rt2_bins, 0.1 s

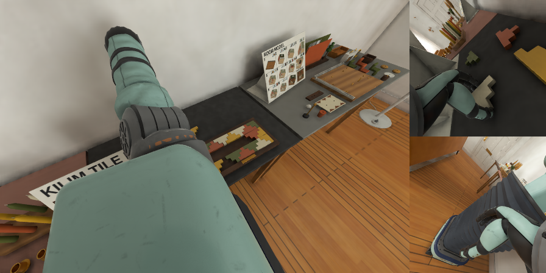R 253 -232 65, 0 0 -100, -98 22 0, 65, tips 13 1 105, 18 78 105, 3 78 105. L -61 537 14, 1 1 -100, 93 38 1, 49, tips 13 -6 105, 18 -68 106, 4 -68 106. Base. Head 66 54. Camera 49 68 635, 19 54 -82, 91 -41 -5

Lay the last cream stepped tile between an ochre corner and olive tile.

0 128 128 128 128 128 128 51 128 128 128 128 128 128 128 128 128 128 128 130 128 128 128 147 129 117 126 127 134 127 128 131 127 128 128 128 128 128
